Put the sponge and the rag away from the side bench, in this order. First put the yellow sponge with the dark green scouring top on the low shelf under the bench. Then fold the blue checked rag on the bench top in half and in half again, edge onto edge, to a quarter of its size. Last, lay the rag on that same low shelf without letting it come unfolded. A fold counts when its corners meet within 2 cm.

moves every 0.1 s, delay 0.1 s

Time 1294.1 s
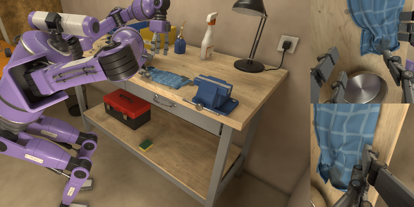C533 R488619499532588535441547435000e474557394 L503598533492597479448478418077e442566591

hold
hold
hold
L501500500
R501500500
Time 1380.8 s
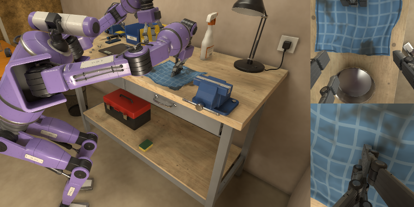C533 R527619509484598514572521434000e484573436 L497583524517598494454502411108e442560589

R501487499 L494508490502504504500
R500481499500499499510 L492509488502505505460
R499481496500494499506 L491511488502505505462
R499483492500490498509 L492512489502505504475
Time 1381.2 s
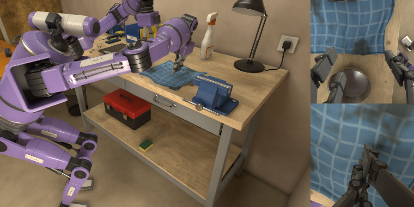C533 R528613508485598513574520436000e483571438 L494587519511599495448502414073e445560587

R499486488500487497500 L495510491502504503500
R498490485500484497506 L496507494501503502496
R498492484500482497500 L497506496501502502500
R498492484500482497504 L497506496501502502496
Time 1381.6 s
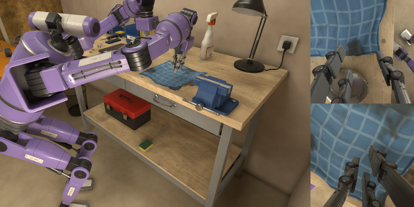C533 R527607502486599510587517453013e483567434 L492591516506600497444502417054e448561585

R498492484500482497500 L497506496500503502500
R498492484500482497505 L497506496500503502496
R498493485499482496500 L497506496501502501500
R498494485499482496506 L498507496501502501496
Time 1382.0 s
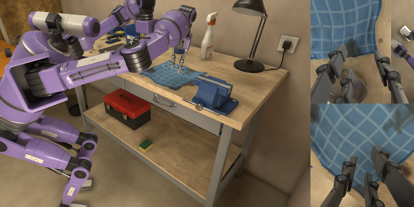C533 R526603495489599507597512479021e483566428 L491593514503600498440501420046e449562584

R498495485500482497500e497490485 L498508496501502502500
R498496485500482498505e495487484 L497508496500502502496
R498497484500482497500e497494483 L497508496500502501500
R498499484500482497500 L497509496501502501500
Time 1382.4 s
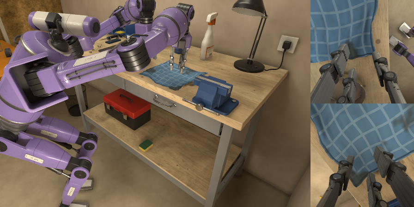C533 R525601489493600504600507507032e481562421 L489597512501600499438500422038e450563583

R498501485500482498500 L498509495501502501500
R497503485499483498500 L498510496
R497505485499483498500 L497511497500501501500
R497507485499482498503 L497512497500501501497
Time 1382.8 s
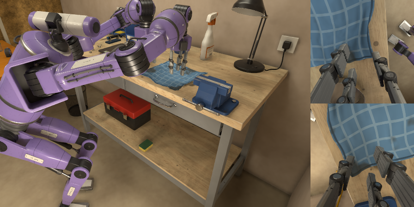C533 R524602482497600502594502534032e481562414 L488601511500600500436500423038e452564582

R497511485499482499500 L498512496
R497513486499482499504 L498513496
R497514486499482499500 L498514496e499502502
R496514486500483499500 L498514497
